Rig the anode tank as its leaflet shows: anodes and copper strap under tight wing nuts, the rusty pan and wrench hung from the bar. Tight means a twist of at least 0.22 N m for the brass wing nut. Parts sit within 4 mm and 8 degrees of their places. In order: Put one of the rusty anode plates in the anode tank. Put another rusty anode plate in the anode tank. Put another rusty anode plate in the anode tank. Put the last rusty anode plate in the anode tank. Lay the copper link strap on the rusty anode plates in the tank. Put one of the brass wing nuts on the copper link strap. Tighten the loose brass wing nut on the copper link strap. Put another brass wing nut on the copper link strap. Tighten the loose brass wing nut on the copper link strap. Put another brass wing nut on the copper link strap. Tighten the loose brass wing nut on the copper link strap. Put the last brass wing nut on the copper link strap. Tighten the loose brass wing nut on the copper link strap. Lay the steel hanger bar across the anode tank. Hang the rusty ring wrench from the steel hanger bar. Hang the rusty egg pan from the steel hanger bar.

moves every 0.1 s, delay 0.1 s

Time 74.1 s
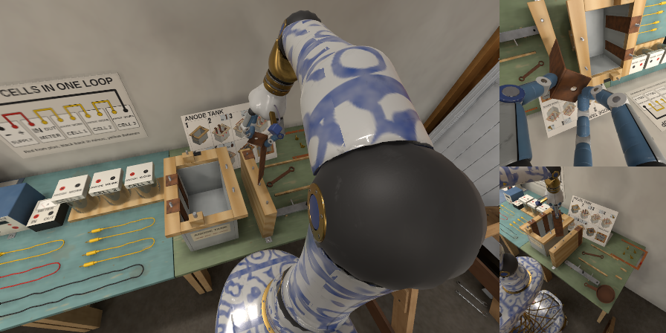C548 R501585360466593511417464544025t500452646i505504646m495504646e521532267

R486498493500546500500e476507473
R486499493500546500500e474508479
R486499493500546500500e471509484
R485498493500546500500e467510490
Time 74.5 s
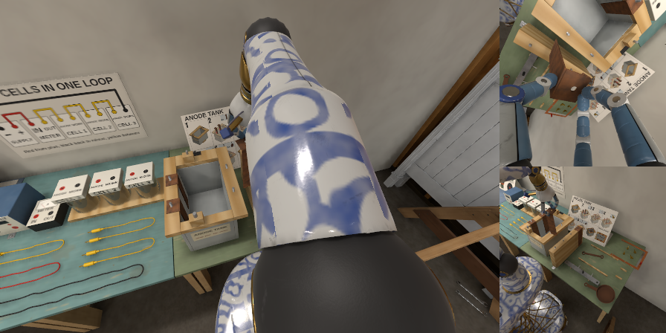C548 R496584356483593532471464589025t500452646i505504646m495504646e507536253

R484498494500546500500e464512497
R485499495500546500500e460514503
R485499495500545500500e457517509
R486499495500545500500e455520515
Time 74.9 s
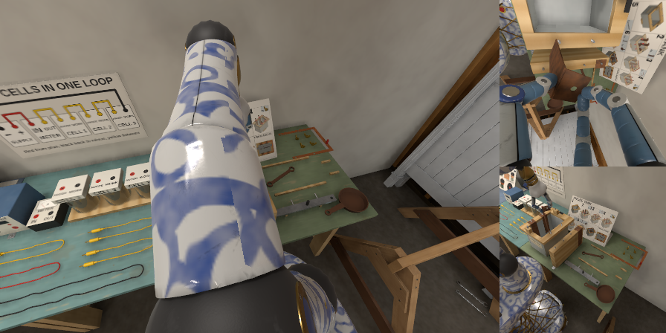C548 R490584352507593536533464587025t500452646i505504646m495504646e490542254

R486500496500546501500e456522520
R487501496500545501500e459523525
R489505497500541500500
R493519498500530499500
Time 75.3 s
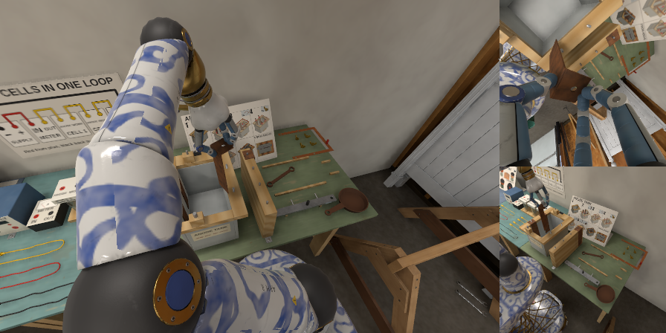C548 R484585349528593524580464549025t500452646i505504646m495504646e473552263

R498536499500519499500
R502551500500509500500
R505560500
R506558500
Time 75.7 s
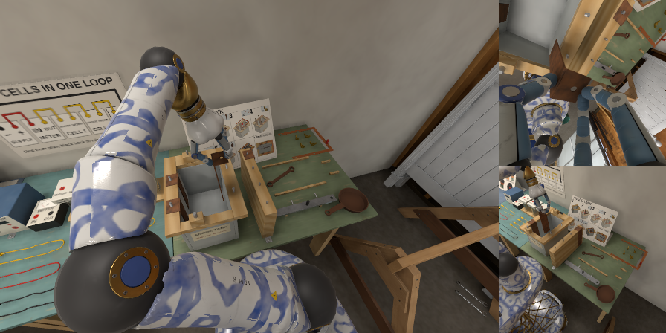C548 R483602349534593516589463527025t500452646i505504646m495504646e465560264

R507549499
R507537500
R507528501
R506523502
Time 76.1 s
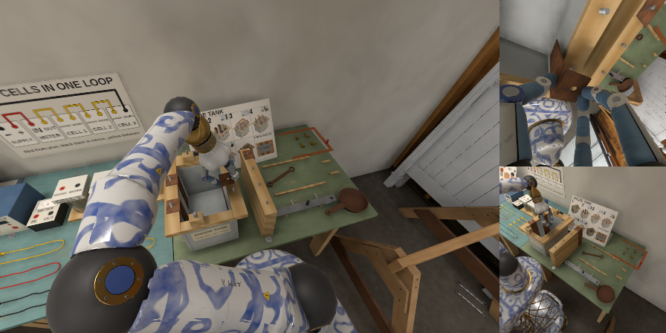C548 R486622349534593516589463527025t500452646i505504646m495504646e461563263

R506520502
R504511501
R501503501
hold
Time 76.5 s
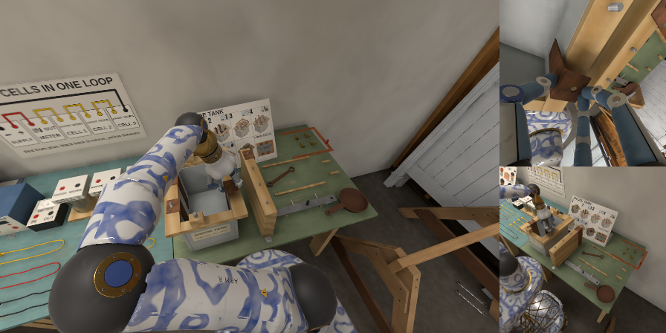C548 R488629349533593516589463528025t500453646i505504646m495504646e461564264

hold
R503501499501500501500
R504503498502500503500
R503504498
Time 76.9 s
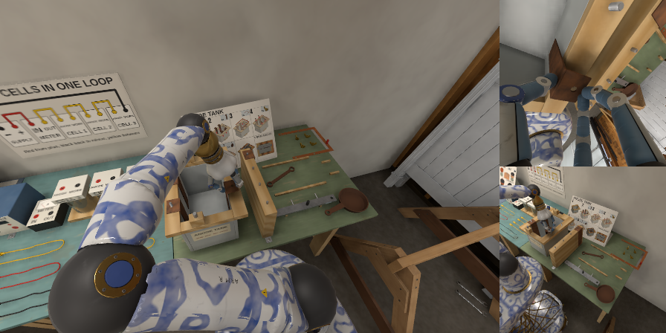C548 R489630349531593517590465527025t500453646i505504646m495504646e461563263

R501504499
R500505500
R501505500
hold
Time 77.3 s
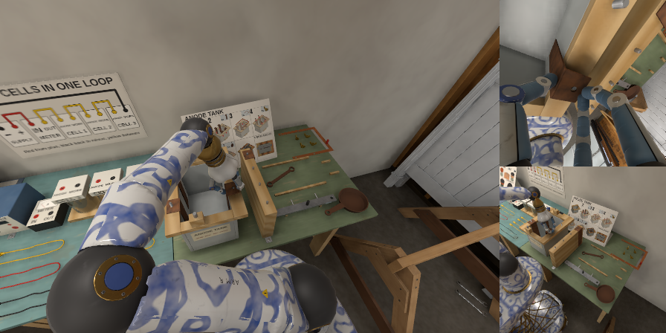C548 R489633349531594518590465527025t500453646i505504646m495504646e461564263

R501500500
hold
hold
R501504499
R500509499
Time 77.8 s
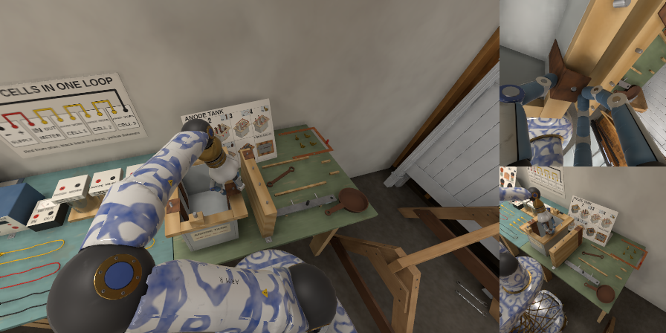C548 R489633349530594518590466527025t500453646i505504646m495504646e461564263

R500510499
R500507499
R501503500
R501501500
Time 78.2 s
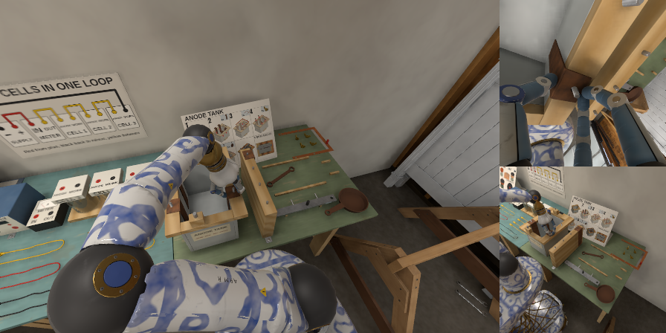C548 R489637349531594518590465527025t500453646i505504646m495504646e460565264

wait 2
R500501499500501500500t500514498i488492491m511492492
Rt500505500i510505500m490505501
R500501500500500500500t500494500i529516502m469516502
R501500500t500490500i541522501m457523501
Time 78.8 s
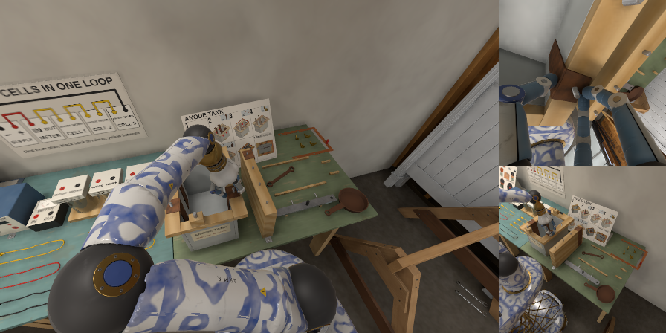C548 R489637349530594518590466526030t500453646i509506646m492507646e460565264

Rt500488500i537520500m462521499
Rt500494500i522512498m478512498
Ri509505498m492504498
Rt500501500
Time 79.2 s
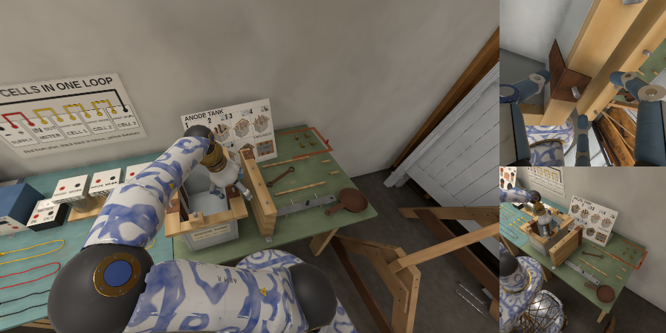C548 R489637349530594518590466527097t500442646i548528647m451528647e460565264

R500500500
hold
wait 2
R501489500t500503500i496498500m504498500e500500498
R501476500t500507500i491495500m509495500
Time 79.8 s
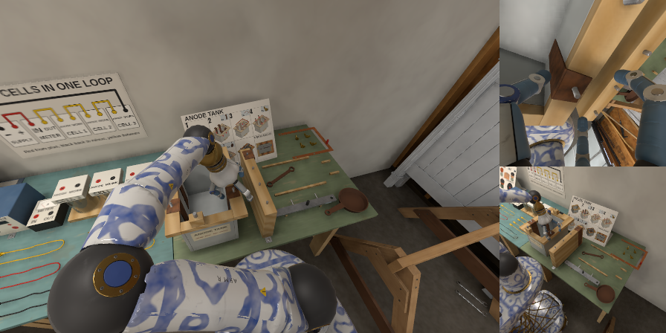C548 R489637349530594518590466527098t500443646i549528646m451528646e460565263

R500462501500497500500t500502500i497498500m503498500
R500456503500491500500t500499500i502501500m498501500
R502464510499477500500
R503478519499463501500
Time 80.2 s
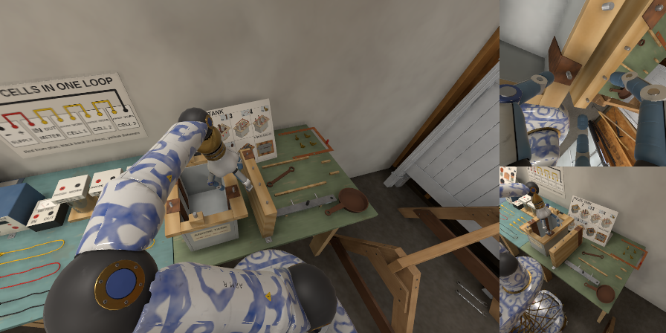C548 R490621350528594521587466536091t500446646i546526646m454526646e467557261

R504490526499453500500
R504497527500447499500
R504500528501444499500
R505500529501443500500
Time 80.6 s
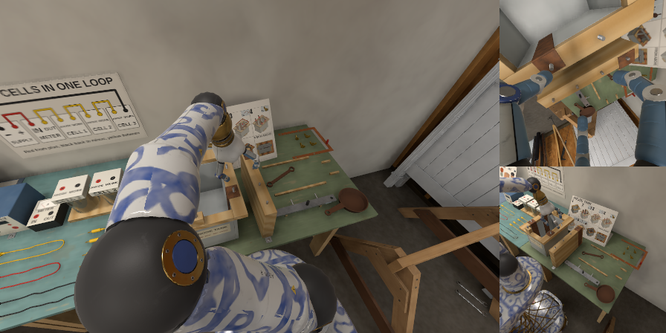C548 R492617362509594533543467584094t500445646i548527646m452527646e488541266

R505500529500445500500e572473536
R505500529501448500500e552486536
R504498528502450501500e517499533
R504498528501450501500e490507535
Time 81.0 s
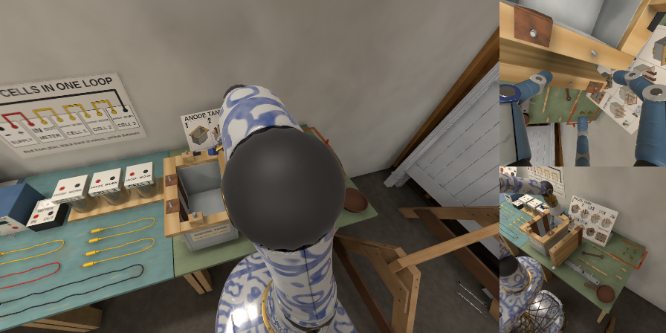C548 R493617375483594529470467589094t500445646i548527646m452527646e507534280

R504500530501449501500
R505501533501447501500e480520555
R505500533501445501500e474532563
R502501533501443502500e474543569
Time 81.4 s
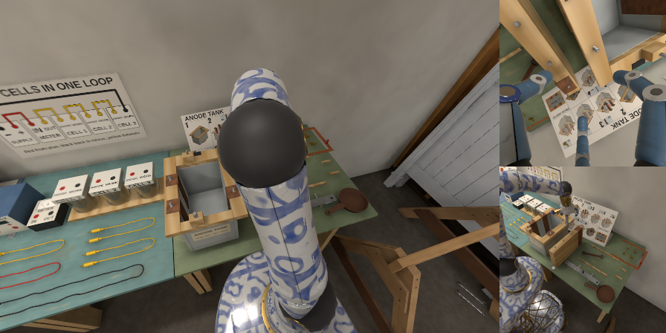C548 R493616389467594510417466544094t500445646i548527646m452527646e498543302

R501507531500447502500e482549567
R503514526500456503500e492547558
R503526516500469503500e498536540
R502540507500485502500e495525521
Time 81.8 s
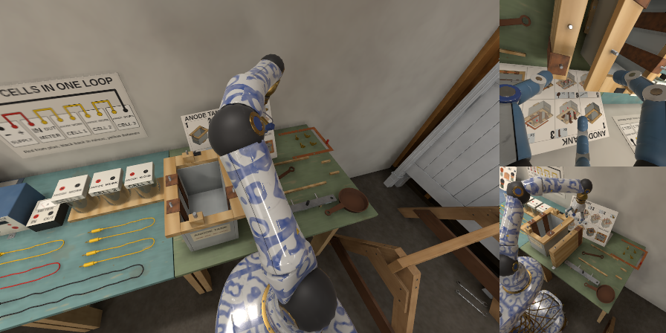C548 R493619399466593488408465484094t500445646i548527646m452527646e494558322

R500544501e487521510
R500538499e486517506
R500529499
R500522500
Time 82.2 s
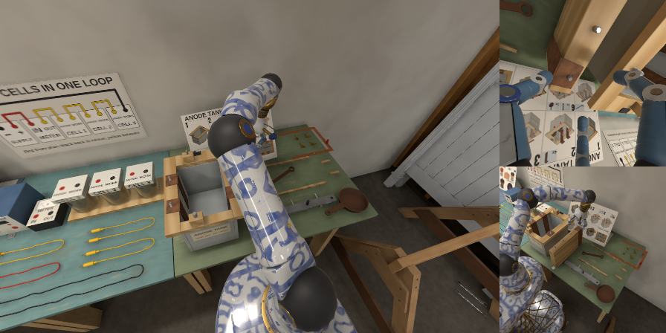C548 R493637401467593483411463472094t500445646i548527646m452527646e489569330

R500514500
R500506500
hold
hold
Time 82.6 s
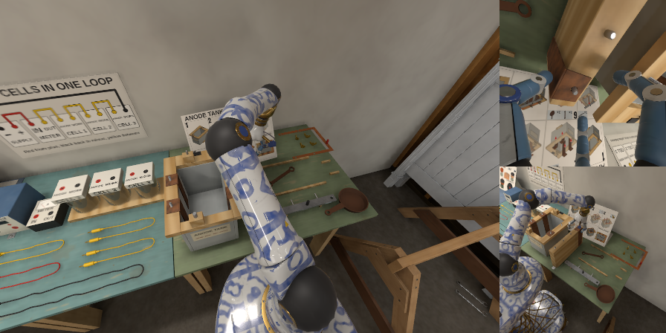C548 R493642401467593483411463472094t500445646i548527646m452527646e488570330

Rt500503500i497498500m504498500
Rt500505500i495497500m505497500
Rt500505500
Rt500505500i495497500m505497500
Rt500505500i495498500m505497500
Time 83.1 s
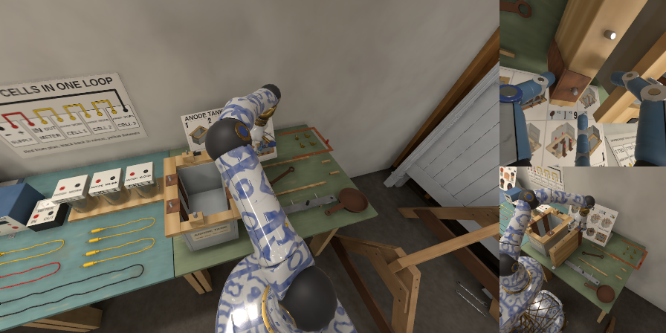C548 R493642401467593483411463472085t500450646i544525646m456525646e488570330

Rt500499500i495498500
Rt500498500i496498500m504498500
Ri496497500m504498500
Ri496497500m504498500
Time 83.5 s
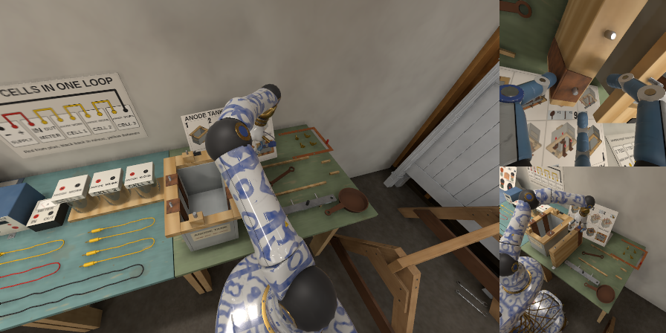C548 R493642401467593483411463472077t500450646i538523646m461522646e488570330

Ri496497500m504498500
Ri496498500m504498500
Ri496498500m504498500
Ri496498500m504498500
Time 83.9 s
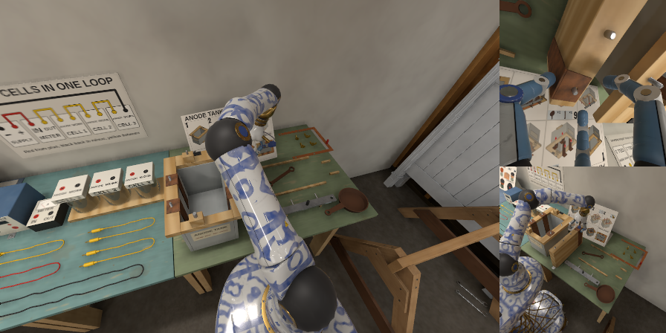C548 R493642401467593483411463472070t500449646i534520646m466520646e488570330

Ri496498500m504498500
Ri496498500m504498500
Ri496498500m503498500
Ri496498500m503498500
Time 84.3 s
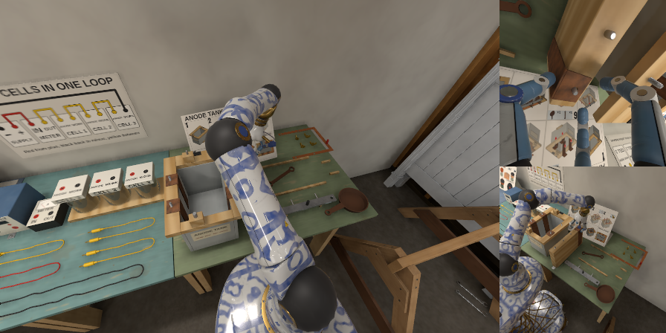C548 R493642401467593483411463473064t500449646i530517646m470517646e488570330

Ri496498500m503498500
Ri496498500m503498500
Ri496498500m503498500
Ri496498500m503498500
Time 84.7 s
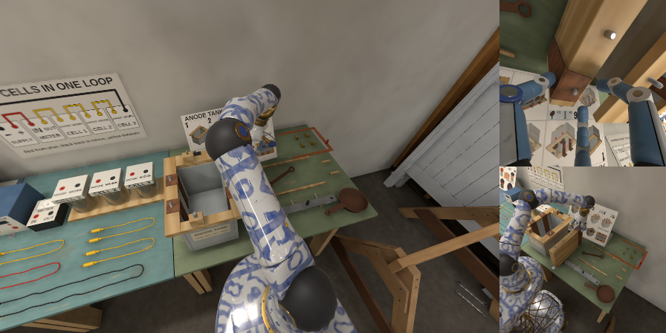C548 R493642401467593483411463473058t500449646i526515646m473516646e488570330

Ri496498500m503498500
Ri496498500m503498500
Ri496498500m503498500
Ri496497500m503498500
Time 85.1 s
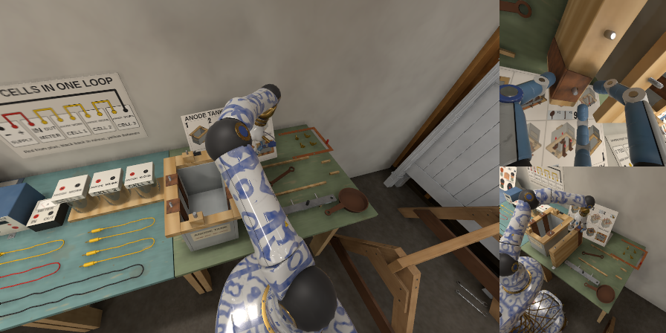C548 R493642401467593483411463473052t500449646i521512646m477513646e488570330

Ri496497500m503498500
Ri496497500m503498500
Ri496498500m503498500
Ri496498500m503498500
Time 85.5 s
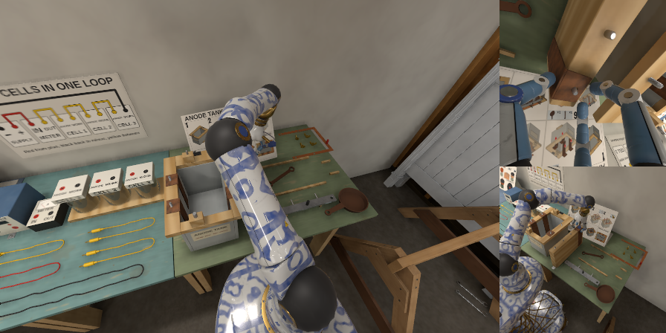C548 R493642401467593483411463473045t500449646i516509646m480511646e488570330

Ri496498500m503498500
Ri496498500m503498500
Ri496497500m504498500
Ri496497500
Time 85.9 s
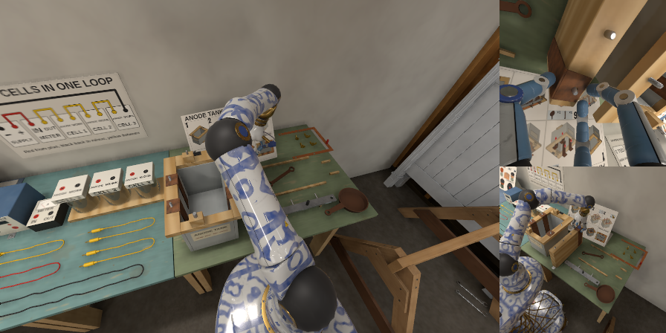C548 R493642401467593483411463473039t500449646i512507647m484509646e488570330

Ri496497500m504498500
Ri495498500m504498500
Ri495498500
Ri496497500m504498500
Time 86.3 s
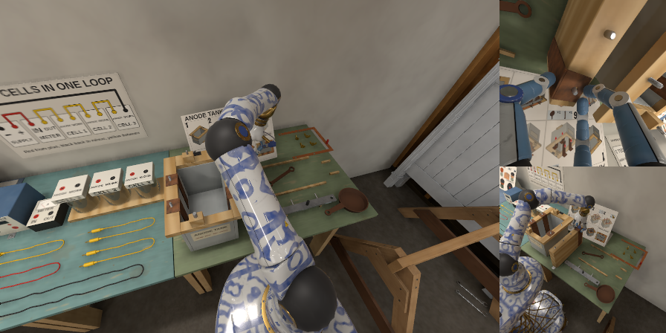C548 R493642401467593483411463472033t500449646i507505647m488507646e488570330

Rm504498500
Rm504498500
Rm504498500
Rm505497500
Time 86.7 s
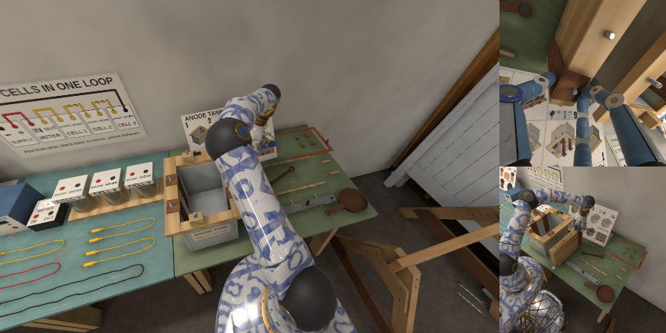C548 R493642401467593483411463473028t500449646i505504648m492504647e488570330

Rt500501500i497498498m502499499
Rt500505500i492495496m506497496
Rt500511499i486492491m512493492
Rt500516498i480488486m518490488
Rm518490488
Rt500516498i480487486m519490488
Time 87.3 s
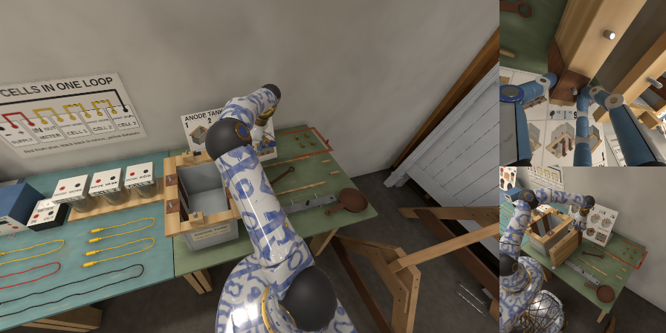C548 R493642401467593483411463473025t500452646i504503647m493504647e488570330

hold
hold
Rm519490487
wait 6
R500492500
R500483499
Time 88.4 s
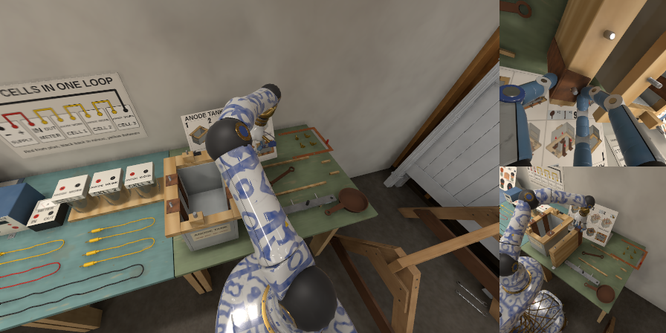C548 R493641400467593483411463473025t500452647i504503648m493503647e489570330

R501474497t500516497
R503467494
R505455490
R505445486
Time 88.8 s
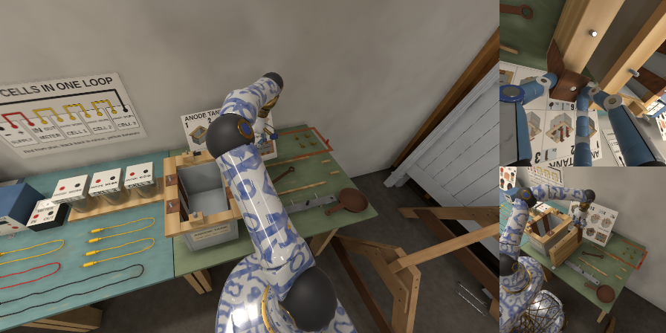C548 R494627398467593483411463473025t500452647i504503648m493503647e491563326

R506439483
R507436482
R508435482
R507437482500501500500
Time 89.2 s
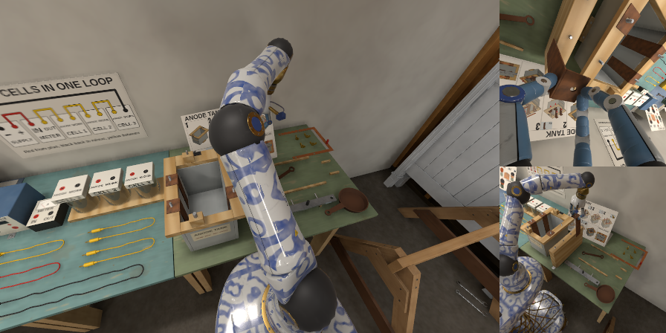C548 R497600391467593484411463473024t500452647i503503648m493503647e495554318

R503449485500509500500
R498465488499520499500
R493482491499531499500
R489493493500539499500
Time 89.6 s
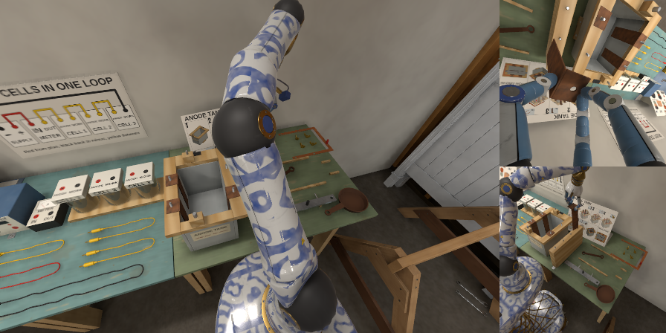C548 R497585386465593491407464491024t500452647i503503648m493503647e497549312

R487497494500543500500
R486498494500544500500
R486499494499544500500e468507470
R486499494499544500500e462515475
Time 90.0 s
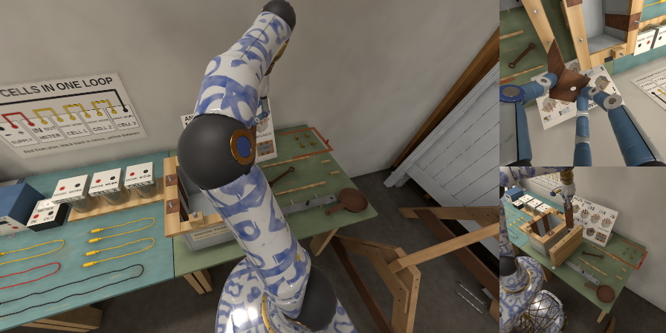C548 R493584384467593516424464554024t500452647i503503648m493503647e485546294

R486498495500544499500e461520480
R486498495500544499500e462525485
R486499495499544500500e464529491
R485500496499544500500e468531497
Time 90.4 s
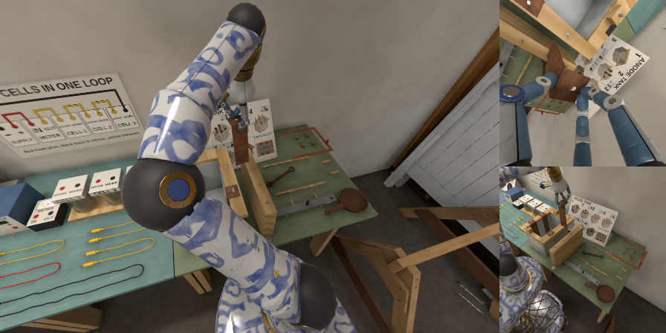C548 R488584381484593532473464589024t500452647i503503648m493504647e470556287

R485500496500544500500e472531502
R486500496500545500500e477530508
R486500496500545500500e483528514
R486500497499544500500e491519515
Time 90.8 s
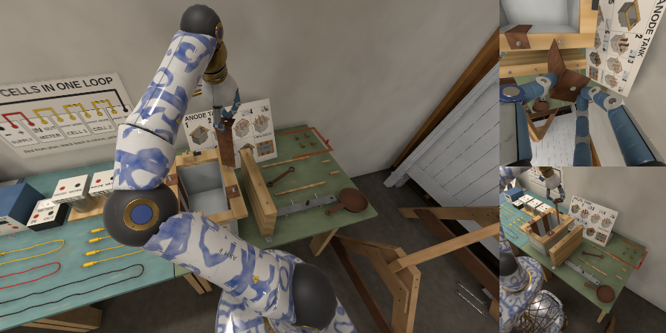C548 R482584378507593536533464587024t500452647i503503648m493504647e459569289

R486500496499544501500e499507514
R487500497500544501500e507496513
R489502497500542500500e511491512
R490507497501537499500e510491511
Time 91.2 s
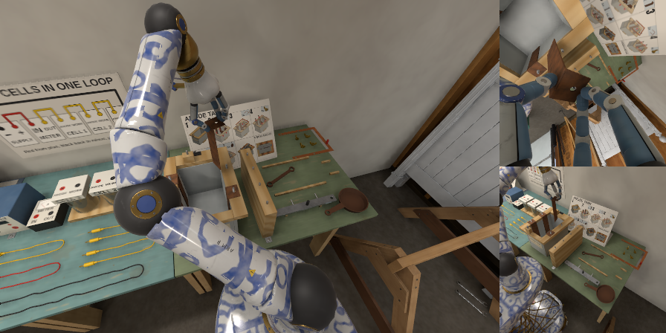C548 R476585375527593524579464550024t500452647i503503648m493503647e461570295

R495523498501526500500e499503503
R499540499500514500500e488516495
R503553500500506500500
R506558501
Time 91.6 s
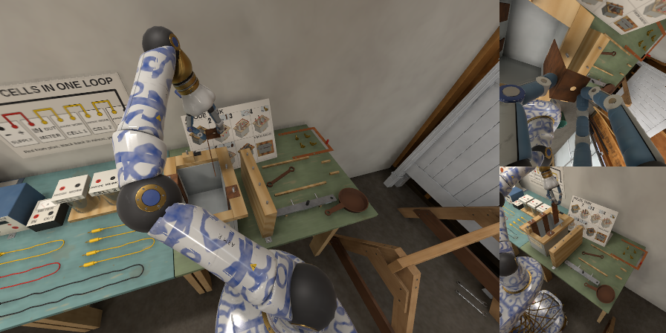C548 R475600374534593517589463528024t500452647i503503648m493504647e457575294

R507554501
R507547502
R507537502
R507528502
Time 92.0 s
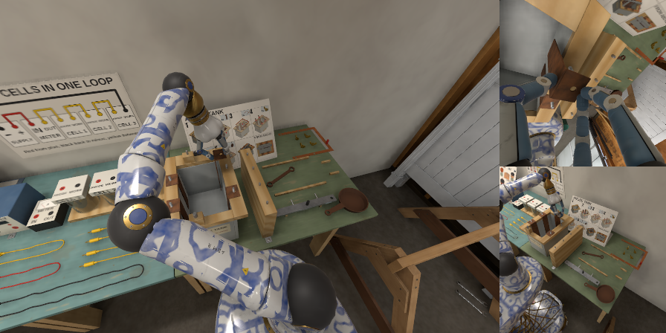C548 R478621375534593517589463527024t500452647i503503648m493504647e452583291

R506522501
R505518501
R503511500
Re501498499
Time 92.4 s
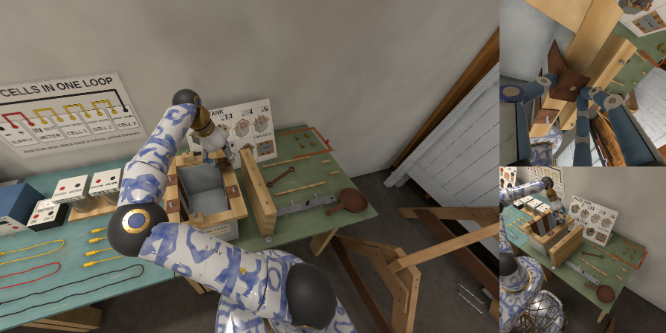C548 R480629376534593517589463528024t500452647i503503648m493504647e451586291

hold
hold
hold
hold
R501502500501499501500
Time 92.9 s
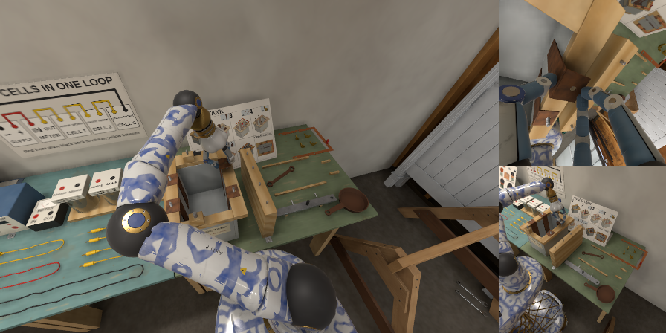C548 R480629376533593517589463528024t500452647i503503648m493504647e451585290

R501504499502498502500
R501505499501498502500
R500505499
hold
